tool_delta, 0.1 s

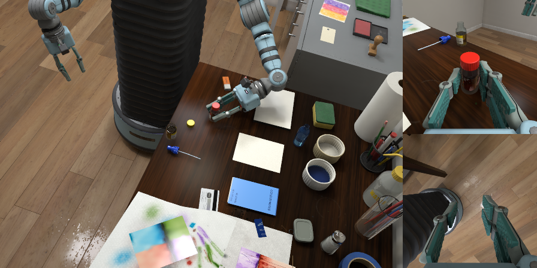R -337 912 930, 25 97 -8, -84 17 -51, 44. L 146 930 801, -85 39 -35, -38 0 92, 31. Camera 1712, 8 79 60, 99 -11 0

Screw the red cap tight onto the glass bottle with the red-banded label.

R500500500 L500500500500500500469
